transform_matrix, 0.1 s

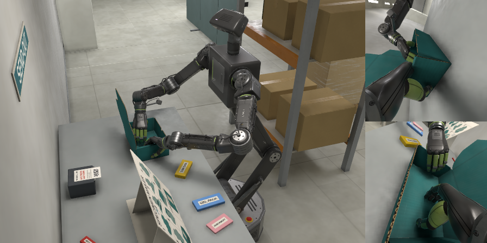R 508 -2 17, 2 1 -100, 24 97 1, 59, tips 15 8 124, 20 81 126, 4 82 125, -13 83 122, -28 85 109. L 509 171 28, 55 -13 -82, -2 99 -16, 4, tips 18 -39 122, 23 -57 124, 4 -59 124, -12 -60 121, -27 -63 109. Base. Camera 792 1599 1119, -25 -81 -53, -95 31 -1
right matrix: -0.970 0.241 0.018 0.508 0.241 0.970 0.007 -0.002 -0.016 0.011 -1.000 0.017; gripper: 0.059; thumb: 0.015 0.008 0.124; index: 0.020 0.081 0.126; middle: 0.004 0.082 0.125; ring: -0.013 0.083 0.122; little: -0.028 0.085 0.109
left matrix: -0.833 -0.018 0.553 0.509 -0.105 0.986 -0.126 0.171 -0.543 -0.163 -0.823 0.028; gripper: 0.004; thumb: 0.018 -0.039 0.122; index: 0.023 -0.057 0.124; middle: 0.004 -0.059 0.124; ring: -0.012 -0.060 0.121; little: -0.027 -0.063 0.109
base: 0.000 0.000 0.000

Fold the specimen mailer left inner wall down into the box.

right matrix: -0.971 0.240 0.010 0.506 0.240 0.971 0.005 -0.004 -0.008 0.007 -1.000 0.002; gripper: 0.044; thumb: 0.015 0.016 0.124; index: 0.021 0.081 0.125; middle: 0.004 0.082 0.126; ring: -0.012 0.083 0.122
left matrix: -0.784 0.002 0.620 0.509 -0.062 0.995 -0.082 0.169 -0.617 -0.103 -0.780 0.014; gripper: 0.000; thumb: 0.018 -0.061 0.113; index: 0.021 -0.046 0.120; middle: 0.004 -0.055 0.122; ring: -0.012 -0.058 0.120; little: -0.028 -0.061 0.109
